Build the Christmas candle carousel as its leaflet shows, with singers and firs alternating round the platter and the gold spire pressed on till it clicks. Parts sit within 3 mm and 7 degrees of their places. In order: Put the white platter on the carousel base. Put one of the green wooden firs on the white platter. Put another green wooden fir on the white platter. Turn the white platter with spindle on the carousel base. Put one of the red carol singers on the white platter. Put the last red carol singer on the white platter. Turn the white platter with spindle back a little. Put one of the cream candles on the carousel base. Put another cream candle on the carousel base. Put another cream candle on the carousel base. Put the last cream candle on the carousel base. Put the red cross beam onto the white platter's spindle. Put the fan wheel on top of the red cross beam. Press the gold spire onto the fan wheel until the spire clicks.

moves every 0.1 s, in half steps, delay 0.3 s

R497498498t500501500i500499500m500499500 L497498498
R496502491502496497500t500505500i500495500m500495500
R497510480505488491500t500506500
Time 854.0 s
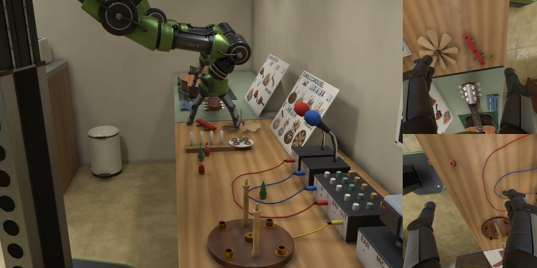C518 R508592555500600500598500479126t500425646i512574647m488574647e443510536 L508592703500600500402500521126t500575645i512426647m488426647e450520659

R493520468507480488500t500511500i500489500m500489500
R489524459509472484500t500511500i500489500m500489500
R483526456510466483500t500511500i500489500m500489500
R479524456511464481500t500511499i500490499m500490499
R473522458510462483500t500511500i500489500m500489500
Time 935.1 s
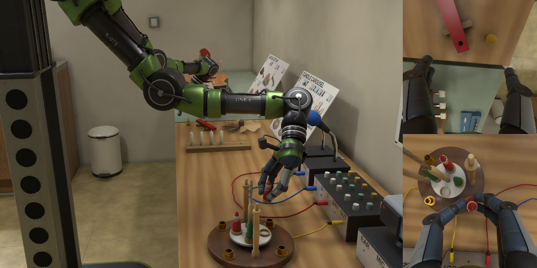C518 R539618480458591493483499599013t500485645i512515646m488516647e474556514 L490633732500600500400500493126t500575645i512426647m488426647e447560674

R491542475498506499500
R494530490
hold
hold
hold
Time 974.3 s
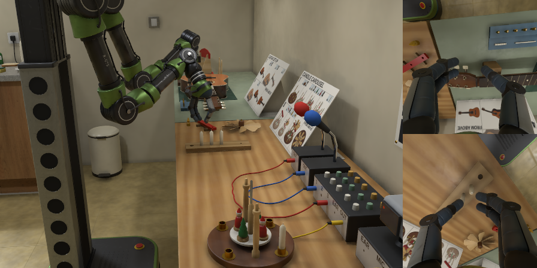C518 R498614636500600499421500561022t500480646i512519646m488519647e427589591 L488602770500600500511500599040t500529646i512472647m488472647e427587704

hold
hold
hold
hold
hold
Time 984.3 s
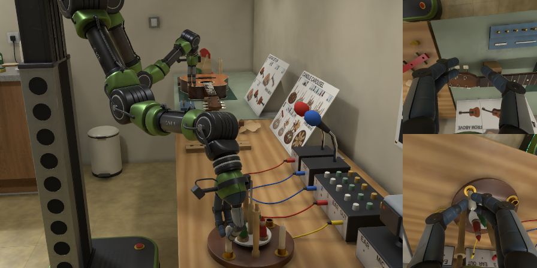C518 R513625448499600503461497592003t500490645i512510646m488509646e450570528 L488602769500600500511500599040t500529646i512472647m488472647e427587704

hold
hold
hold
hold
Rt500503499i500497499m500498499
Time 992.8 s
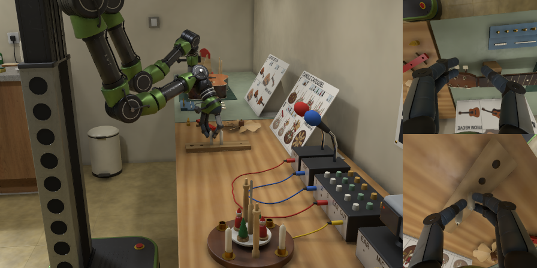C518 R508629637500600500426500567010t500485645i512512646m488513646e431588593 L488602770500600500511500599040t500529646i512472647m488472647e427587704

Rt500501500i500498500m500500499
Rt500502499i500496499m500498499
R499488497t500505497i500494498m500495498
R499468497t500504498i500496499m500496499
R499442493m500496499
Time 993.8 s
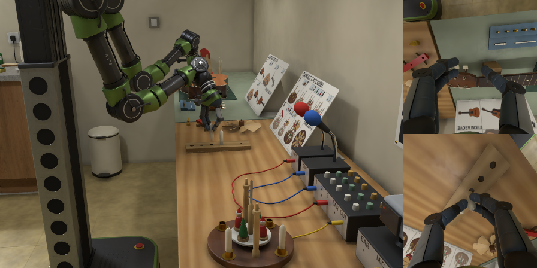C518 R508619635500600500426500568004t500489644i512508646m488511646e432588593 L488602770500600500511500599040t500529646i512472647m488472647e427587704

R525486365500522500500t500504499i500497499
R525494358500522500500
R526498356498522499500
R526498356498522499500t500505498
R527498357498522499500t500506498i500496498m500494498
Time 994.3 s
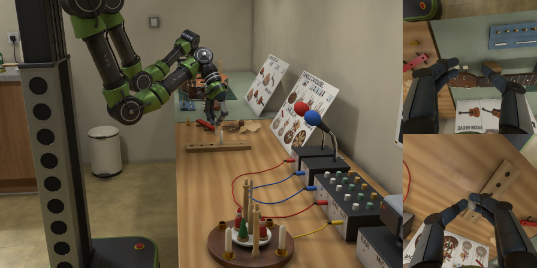C518 R513610614500600500435500576003t500489644i512508646m488510646e433588588 L488602770500600500511500599040t500529646i512472647m488472647e427587704

R530500356498524499500
R530500356498524499500i500495498
R528500355498524499500m500493498
R528498355498522499500
R526498356498522499500
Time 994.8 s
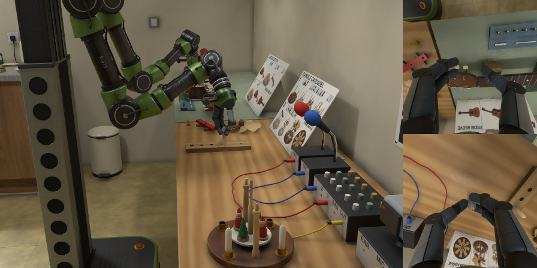C518 R519610585500600500448500585003t500489644i512507646m488510646e432589581 L488602770500600500511500599040t500529646i512472647m488472647e427587704

R527498357498522499500
R526498356498524499500
R527498357498524499500
R527500357498524499500
R527500357498522499500
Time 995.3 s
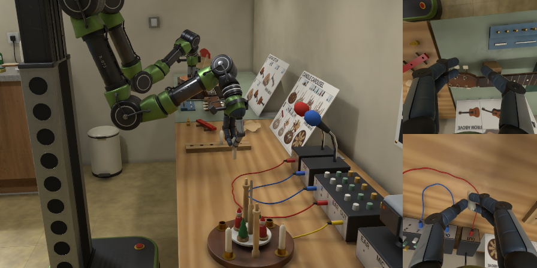C518 R525610556500600500462500593002t500489645i512507646m488510646e438588574 L488602770500600500511500599040t500529646i512472647m488472647e427587704

R527500357500522500500
R527498357498522499500
R526498359498524499500
R526498359498524499500
R525498358498524499500
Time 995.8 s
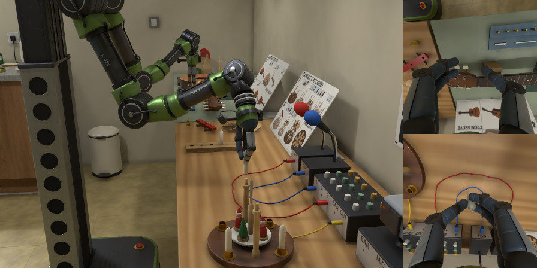C518 R531610526500600500478500598002t500489645i512507646m488510646e447584565 L488602770500600500511500599040t500529646i512472647m488472647e427587704

R525498361498522499500
R524500362498522499500
R522512379498520499500
R516534406498516499500
R512548438t500507497i500497499m500492496
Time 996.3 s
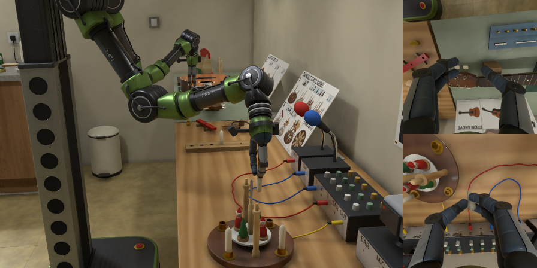C518 R537611497500600500495500600002t500489645i512506646m488510647e459576552 L488602770500600500511500599040t500529646i512472647m488472647e427587704

R506550469
R502540488499502497500
Rt500505498i500498499m500494497
Rt500504499i500499500m500494498
hold
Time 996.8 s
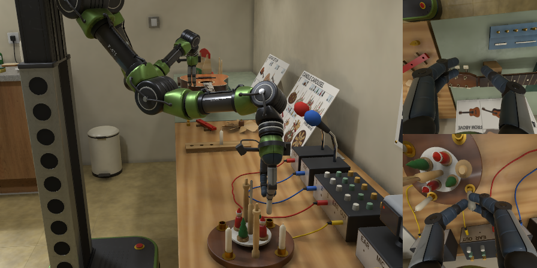C518 R540618481500600500503500600002t500489644i512507646m488510646e466567542 L488602769500600500511500599040t500529646i512472647m488472647e427587704

hold
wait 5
R498498503
hold
hold
hold
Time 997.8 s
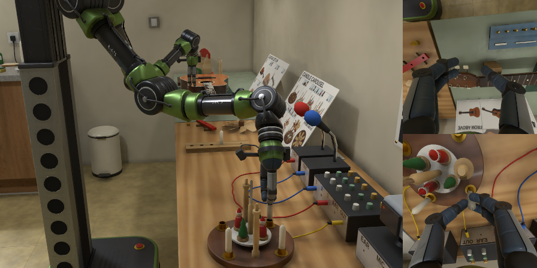C518 R540620481500600500504500600003t500489645i512507646m488510646e465567542 L488602769500600500511500599040t500529646i512472647m488472647e427587704

hold
R498500499503500502500
R499504497509500505500
R500506496511500504500
R499508497510500503500
R498510499
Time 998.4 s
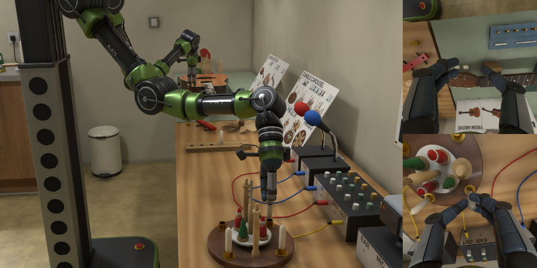C518 R540620481500600501504499600003t500489645i512507646m488510646e466567542 L488602769500600500511500599040t500529646i512472647m488472647e427587704

R497512501
R497512501
R498512499
R498514499
R498512499
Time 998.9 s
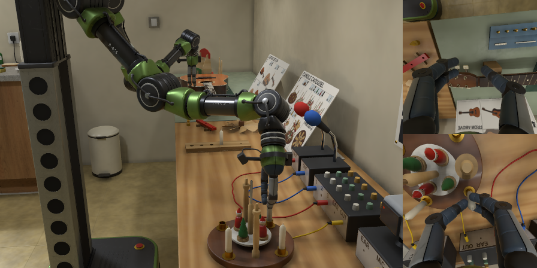C518 R540623481498600506504494600003t500489645i512507646m488510646e468564539 L488602769500600500511500599040t500529646i512472647m488472647e427587704

R497510501
hold
hold
Rt500505498i500498499m500493497
Rt500506498i500497499
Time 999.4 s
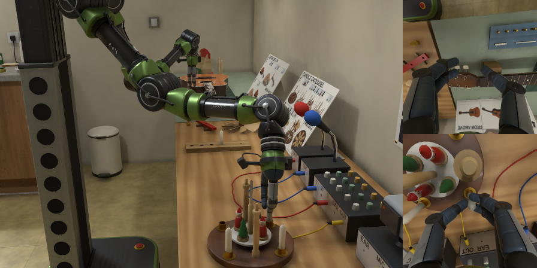C518 R540626481498600506504494600003t500489645i512507646m488510646e468563539 L488602769500600500511500599040t500529646i512472647m488472647e427587704

Rt500507497m500492496
Ri500497499m500492497
R497498501
hold
hold
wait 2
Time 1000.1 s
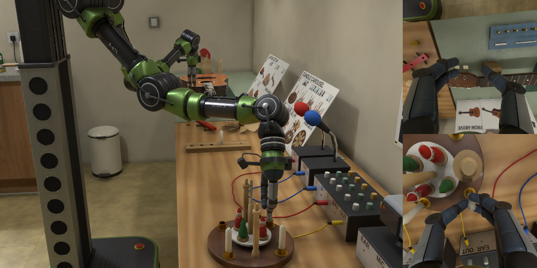C518 R540626481498600506504494600002t500490644i512507646m488510646e468564539 L488602769500600500511500599040t500529646i512472647m488472647e427587704

hold
Rt500503499i500498500m500496499
Rt500500499i500499500m500499500
Rt500498500i500502500m500501500
Rt500497500i500503500m500503500
Rt500497500i500505500m500504500
Rt500497500m500504500
Ri500504500
Ri500505500
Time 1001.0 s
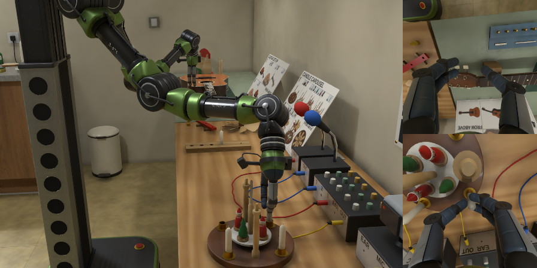C518 R540626481498600506504494600006t500487645i512508646m488512646e468564539 L488602769500600500511500599040t500529646i512472647m488472647e427587704

R500488500t500499501
R500468500t500499501
R499442502
R497414505t500499500
R495402518500496500500
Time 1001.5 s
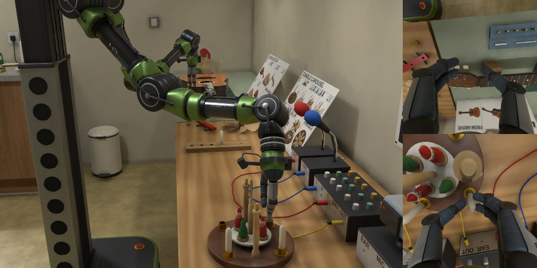C518 R540625481498600506504494600014t500484645i512514646m488515646e468564539 L488602769500600500511500599040t500529646i512472647m488472647e427587704

R492402539500492500500
R487422568500488500500i500501500m500501500
R484448599500482500500
R480472622500478500500
R477488634500474500500
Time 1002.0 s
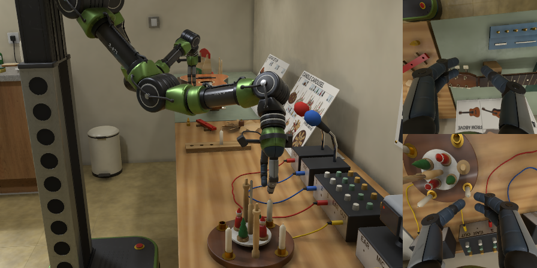C518 R540610483498600505502495600016t500483645i512516646m488516646e467565541 L488602769500600500511500599040t500529646i512472647m488472647e427587704

R477496639500474500500t500499500
R476498640500472500500
R478500641500472500500
R478500641501472498500
R478500641501474498500i500501500m500501500
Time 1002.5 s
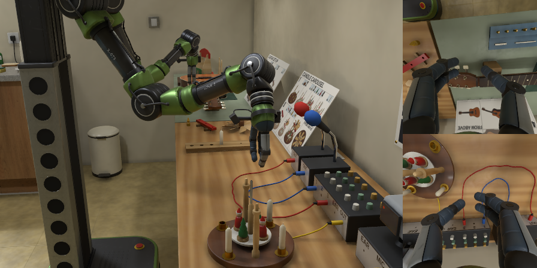C518 R537603506498600504487496599017t500483645i512516646m488516647e460575553 L488602770500600500511500599040t500529646i512472647m488472647e427587704

R476500640501474498500
R477500639500474500500
R477500639500472500500
R479498640500472500500t500499500
R478498641500472500500
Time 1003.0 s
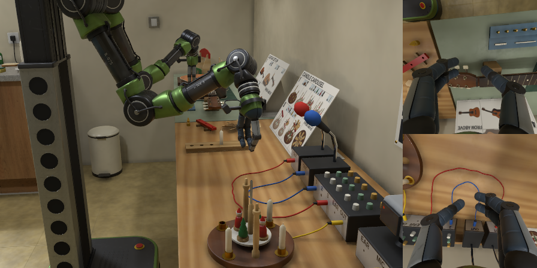C518 R533603536499600503468497595018t500482645i512517646m488517647e451583566 L488602770500600500511500599040t500529646i512472647m488472647e427587704

R478500641501474498500
R478500641501474498500
R479500640501474498500i500501500m500501500
R479500640500472500500
R477500639500472500500
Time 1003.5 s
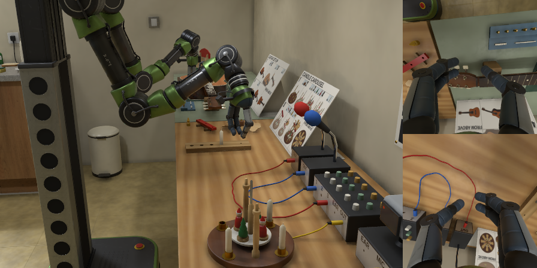C518 R529603565498600502450498587019t500481645i512517646m488517647e443586576 L488602770500600500511500599040t500529646i512472647m488472647e427587704

R476500640500472500500
R476500640501474498500t500499500
R477498639501474498500
R477498639501474498500
R479498640500472500500
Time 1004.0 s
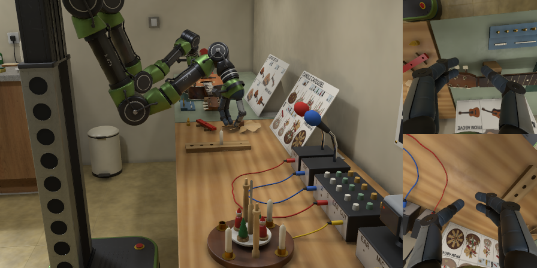C518 R524603594499600500434499575020t500481645i512518647m488518647e440587584 L488602770500600500511500599040t500529646i512472647m488472647e427587704

R479506635501474498500i500501500m500501500
R481520624501476498500
R482542598501480498500
R487564568502486501500
R491572541502492501500
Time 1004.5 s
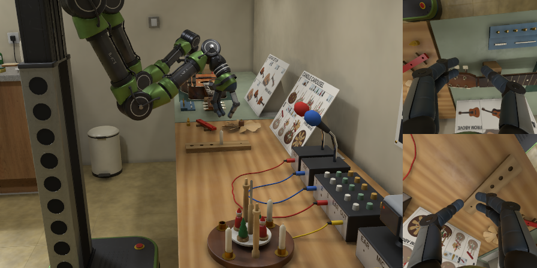C518 R520604623500600500421500562021t500480645i512518647m488518647e440585593 L488602770500600500511500599040t500529646i512472647m488472647e427587704

R495566518
R496546507
hold
R498510499
hold
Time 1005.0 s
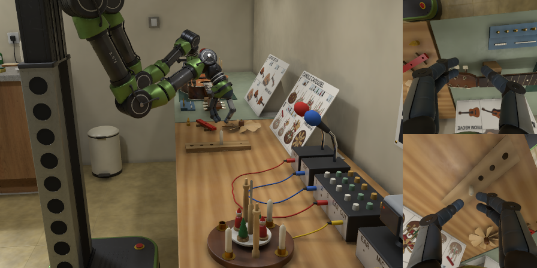C518 R518614637500600499416500554022t500480645i512519647m488519647e438585597 L488602770500600500511500599040t500529646i512472647m488472647e427587704

hold
hold
hold
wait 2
R497498496
R498498495
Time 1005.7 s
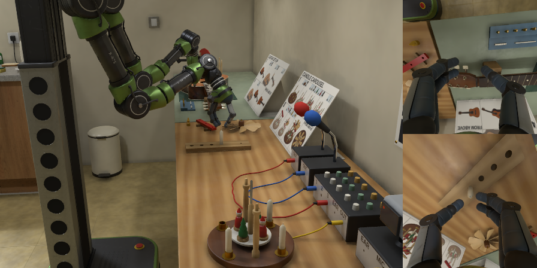C518 R518619638500600500416500554022t500480645i512519647m488519647e438585596 L488602770500600500511500599040t500529646i512472647m488472647e427587704

hold
R497500496
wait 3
R499512497
R499526497t500501500i500499500m500499500
R497540498
R497548498t500503500i500497500m500497500
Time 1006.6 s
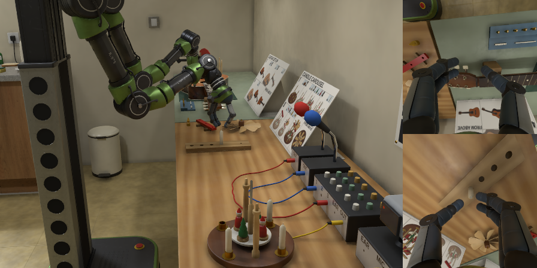C518 R518619638500600500416500554022t500480645i512519647m488519647e437586596 L488602770500600500511500599040t500529646i512472647m488472647e427587704

R497544498501500498500t500503499i500498499m500497499
R498534499t500502500i500498500m500498500
R498520499t500503499i500498499m500498499
Rt500499500i500501500m500501500
Rt500499500i500500501m500500501
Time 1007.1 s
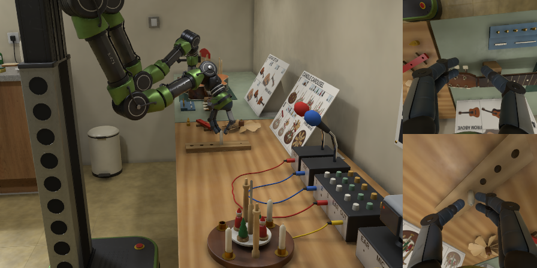C518 R518626638500600500416500554018t500482645i512517646m488517647e436586595 L488602770500600500511500599040t500529646i512472647m488472647e427587704

Rt500503501i500497501m500497501
Rm500496500
Ri500494500m500494500
Ri500498499m500498499
Rt500504498i500496498m500496498
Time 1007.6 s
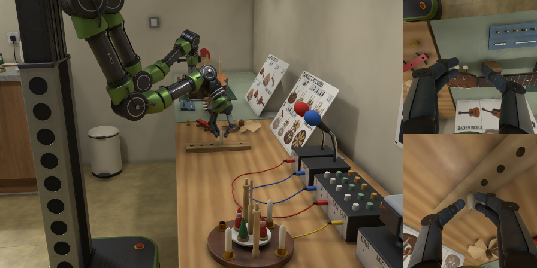C518 R518629638500600500416500554016t500483645i512516647m488516647e435587594 L488602770500600500511500599040t500529646i512472647m488472647e427587704

Rt500503500i500497500m500497500
Rt500503499i500498500m500498500
Rt500505498i500496499m500496499
Rt500508496i500494497m500494497
hold
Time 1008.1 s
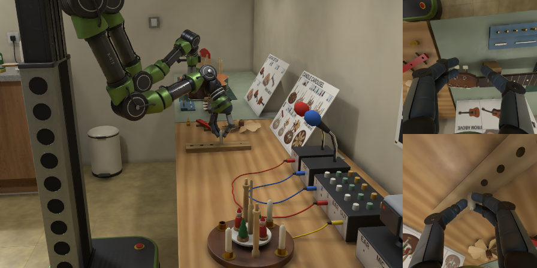C518 R518629638500600500416500554006t500488645i512511646m488511646e435587594 L488602770500600500511500599040t500529646i512472647m488472647e427587704

Ri500493497
Rt500506498
hold
hold
R497480496
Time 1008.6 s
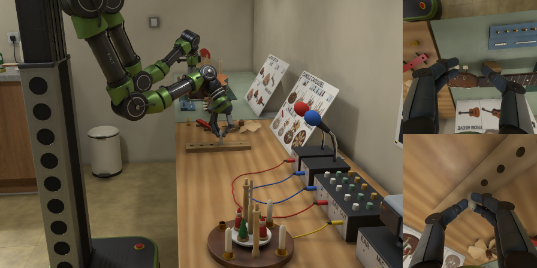C518 R518629638500600500416500554003t500490644i512510646m488509646e435587594 L488602770500600500511500599040t500529646i512472647m488472647e427587704

R498460495
R498432492
R498416483500502500500
R497416460500508500500
R496428434500516500500
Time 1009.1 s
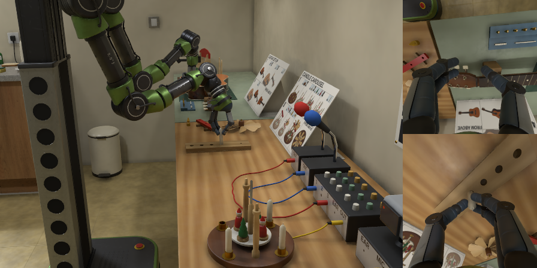C518 R518625637500600500416500554003t500490645i512510646m488509645e436587594 L488602770500600500511500599040t500529646i512472647m488472647e427587704

R493452402500524500500
R491474380500528500500
R490490366499530502500
R491496362499532502500
R491498360499532502500
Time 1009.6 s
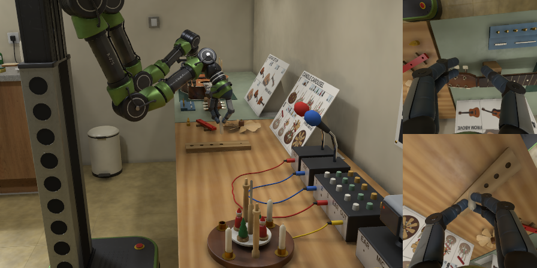C518 R517611626501600500421500561003t500490645i512510646m488509645e436587593 L488602770500600500511500599040t500529646i512472647m488472647e427587704

R492498363498532499500
R492496363498532499500
R491498362498534499500
R491498360500534500500
R491500360500532500500
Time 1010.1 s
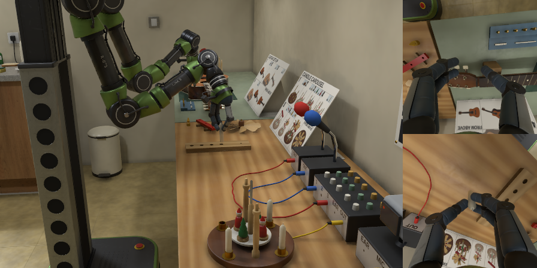C518 R516610598500600501437500577003t500490645i512510646m488509645e432589583 L488602770500600500511500599040t500529646i512472647m488472647e427587704

R491500360497532501500
R492500363497532501500
R492500363497532501500
R492498363498532499500
R493498361498532499500
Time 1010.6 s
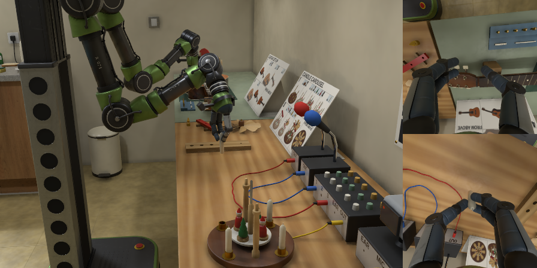C518 R515610569500600501456499590003t500490645i512510646m488509645e429590577 L488602770500600500511500599040t500529646i512472647m488472647e427587704

R491498360498534499500
R491500362498534499500
R491500362500532500500
R492500363499532502500
R492500363497532501500
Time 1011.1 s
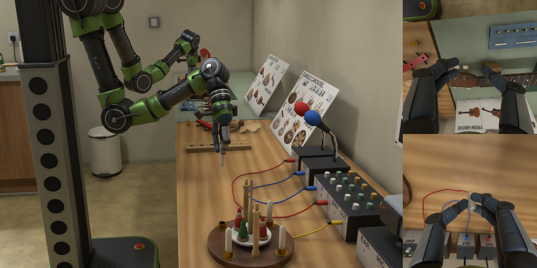C518 R514610541500600501479500598003t500490645i512510646m488509645e431590571 L488602770500600500511500599040t500529646i512472647m488472647e427587704

R492498363497532501500
R492498363498532499500
R492498363498532499500
R491500364498532499500
R492504367498532499500
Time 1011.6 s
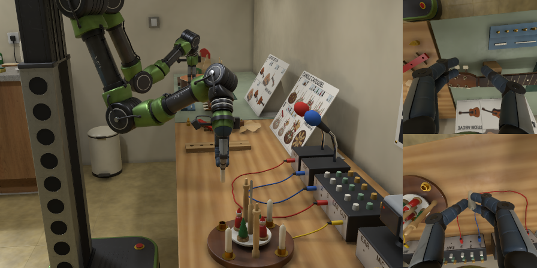C518 R512611513500600500502500600003t500490645i512510646m488509645e438587563 L488602770500600500511500599040t500529646i512472647m488472647e427587704

R492510376498530499500
R491528401498524499500
R492544429498518499500
R495550460
R496544482
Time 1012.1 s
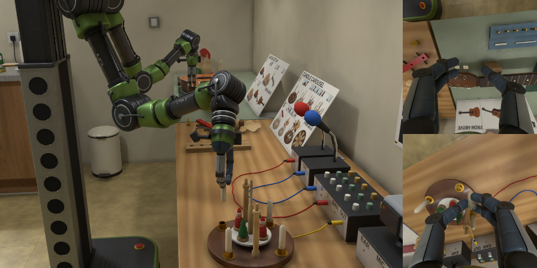C518 R511612485500600501524499597003t500490645i512510646m488509645e446581550 L488602769500600500511500599040t500529646i512472647m488472647e427587704

R497528496
hold
hold
hold
hold
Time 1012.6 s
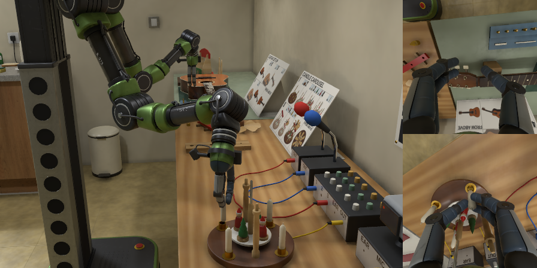C518 R511621478500600500530500596003t500490645i512510646m488509645e447580546 L488602769500600500511500599040t500529646i512472647m488472647e427587704

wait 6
R497500501503500502500
R496502500508500502500
R494504499510500503500
R495508497508500502500
R497510498
R496512500
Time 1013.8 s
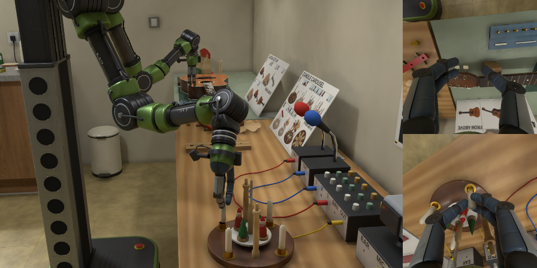C518 R511621479500600501529499596003t500490645i512510646m488509645e448580546 L488602769500600500511500599040t500529646i512472647m488472647e427587704

R497512501
R497512501
R497512501
R497512501
R497510501
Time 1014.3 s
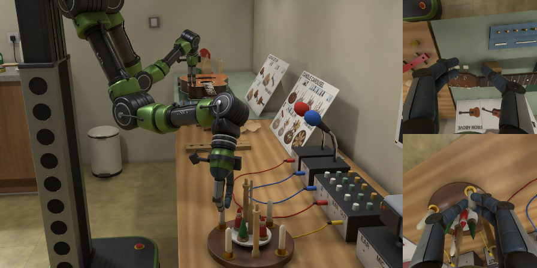C518 R510623478499600505529496595003t500490645i512510646m488509645e448579545 L488602769500600500511500599040t500529646i512472647m488472647e427587704

hold
hold
hold
hold
hold
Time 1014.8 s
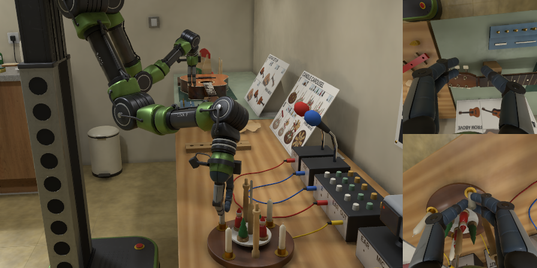C518 R510626478499600505529496595003t500490645i512510646m488509645e448579545 L488602769500600500511500599040t500529646i512472647m488472647e427587704

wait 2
Ri500496499m500496499
Rt500501499i500500499m500501500
Rt500495501i500505501m500505501
Rt500493501i500506501m500507501
Rt500493501i500506501m500507501
Ri500503500
Rt500499500m500501500
hold
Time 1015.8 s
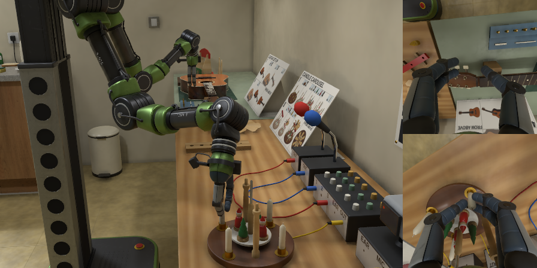C518 R510626478499600505529496595010t500486645i512513646m488513646e448579545 L488602769500600500511500599040t500529646i512472647m488472647e427587704

R498488499 L500502491500504500500
R498468499 L505510475500512500500
R498442499 L511518451500524500500
R497416501 L516526426500534500500
R484400507500498500500 L519532410500542500500
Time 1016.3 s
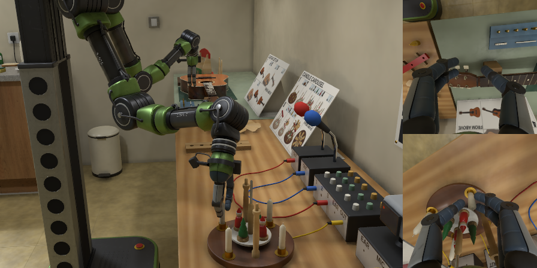C518 R510625478499600505529496595017t500483646i512516646m488516647e448579545 L488602769500600500512500599040t500529646i512472647m488472647e427587704

R464396514500492500500 L522536400500546500500
R435408526500486500500 L521538397498548499500
R408428538498480499500 L522540395498550499500
R385448546498476499500 L522540395498550499500
R373460550498474499500 L523540394498550499500
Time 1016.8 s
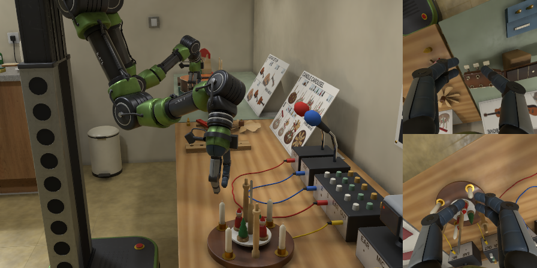C518 R507608479499600504527496596017t500483646i512516646m488516647e448579544 L492608753499600501537500593040t500529646i512472647m488472647e421590696

R368466552497474501500 L525538395499550497500
R366468551497474501500 L524538396499550497500
R373470550497474501500 L523540398498550499500
R382472546498474499500 L523542398498548499500
R401476538498478499500 L521550406498544499500t500499500i500501500m500501500
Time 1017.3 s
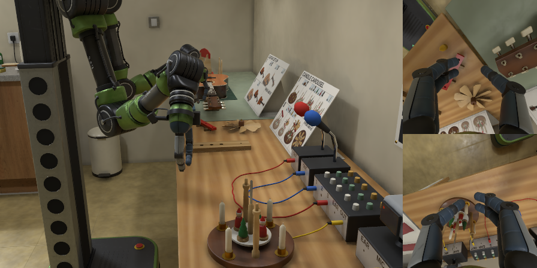C518 R484597489500600502510498599017t500483646i512516646m488516647e434587553 L498616731499600501567500574040t500529646i512472647m488472647e412592688

R423482530498484499500 L518562418498538499500
R450488520 L513566441498528499500t500497500
L506560464t500493498i500505499m500505499
L502542485t500497499i500502500m500502500
L498524495t500501500i500501500m500501500
